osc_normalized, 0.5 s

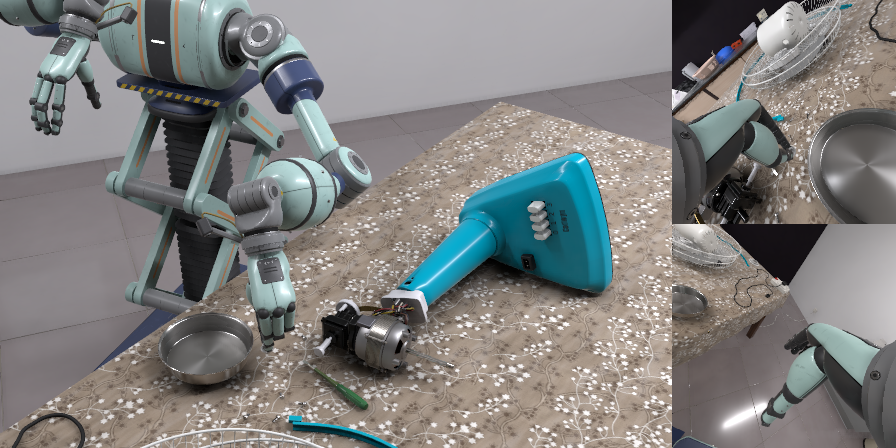R 450 52 282, 0 0 -100, 100 0 0, 96, tips 15 -12 123, 21 106 124, 4 106 125, -13 107 122. L 624 520 66, 0 0 -100, -73 -68 -1, 0, tips 15 -39 124, 16 -55 126, 6 -44 64, -10 -42 57. Camera 1455 1002 877, -77 -34 -53, -41 91 1

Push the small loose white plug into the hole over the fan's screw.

[0.000, 0.000, 0.000, 0.000, 0.000, 0.000, -1.00, 0.000, 0.000, 0.000, 0.000, 0.000, 0.000, 0.000, 0.000, 0.000, 0.000, 0.000, 0.000, -0.087, 0.050, 0.201, 0.011, 0.003, -0.001, 1.00, 0.000, 0.000, 0.000, 0.000, 0.000, 0.000, 0.000, -0.007, -0.005, 0.000, -0.006, -0.005]
